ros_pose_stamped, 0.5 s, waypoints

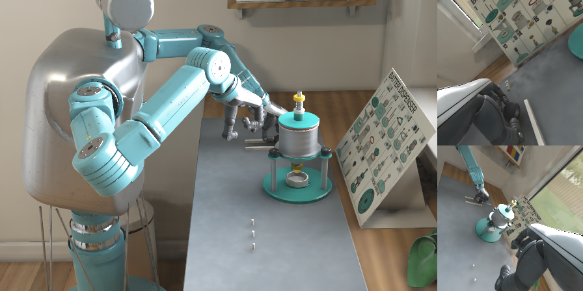R 449 -290 271, 0 0 -100, 77 64 0, 25, tips 17 19 106, 17 74 108, 6 43 74. L 557 195 20, 0 0 -100, -97 -26 0, 21, tips 17 -22 107, 17 -70 107, 6 -44 69. Base. Camera 448 -1522 865, -4 89 -45, 100 3 -3
right_pose: {position: {x: 0.4486, y: -0.2902, z: 0.2713}, orientation: {x: -0.423, y: -0.906, z: -0.001, w: 0.001}}
right_gripper: {position: 0.0246}
right_thumb: {thumb_x: 0.0165, thumb_y: 0.0192, thumb_z: 0.1062}
right_index: {index_x: 0.0168, index_y: 0.0743, index_z: 0.1081}
right_middle: {middle_x: 0.0065, middle_y: 0.0434, middle_z: 0.0742}
left_pose: {position: {x: 0.5570, y: 0.1951, z: 0.0202}, orientation: {x: 0.794, y: -0.608, z: 0.001, w: 0.002}}
left_gripper: {position: 0.0205}
left_thumb: {thumb_x: 0.0167, thumb_y: -0.0216, thumb_z: 0.1065}
left_index: {index_x: 0.0169, index_y: -0.0703, index_z: 0.1069}
left_middle: {middle_x: 0.0063, middle_y: -0.0439, middle_z: 0.0691}
base: {forward: 0.0000, left: 0.0000, turn_left: 0.000}

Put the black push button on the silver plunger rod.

right_pose: {position: {x: 0.4490, y: -0.2903, z: 0.2713}, orientation: {x: -0.423, y: -0.906, z: -0.001, w: 0.001}}
right_gripper: {position: 0.0245}
right_thumb: {thumb_x: 0.0171, thumb_y: 0.0197, thumb_z: 0.1072}
right_index: {index_x: 0.0168, index_y: 0.0735, index_z: 0.1080}
right_middle: {middle_x: 0.0057, middle_y: 0.0432, middle_z: 0.0737}
left_pose: {position: {x: 0.5575, y: 0.1963, z: 0.0556}, orientation: {x: 0.794, y: -0.608, z: 0.001, w: 0.002}}
left_gripper: {position: 0.0065}
left_thumb: {thumb_x: 0.0172, thumb_y: -0.0302, thumb_z: 0.1039}
left_index: {index_x: 0.0179, index_y: -0.0614, index_z: 0.1041}
left_middle: {middle_x: 0.0063, middle_y: -0.0439, middle_z: 0.0648}
base: {forward: -0.0002, left: 0.0000, turn_left: 0.000}
